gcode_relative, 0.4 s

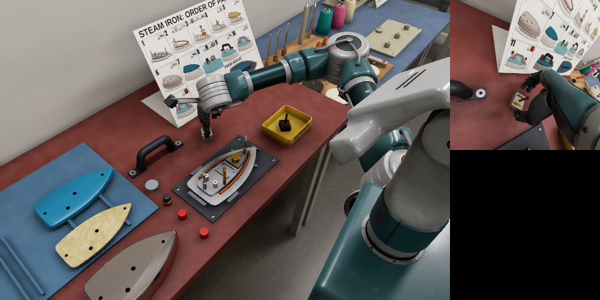R 565 -268 40, 0 0 -100, 68 -74 0, 51, tips 16 14 124, 24 79 126, 6 79 125, -9 40 66, -21 39 60. Base. Camera 113 308 707, 38 -57 -72, -83 -56 0

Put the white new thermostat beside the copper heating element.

G91 G1 X-0.3 Y0.3 Z-10.3
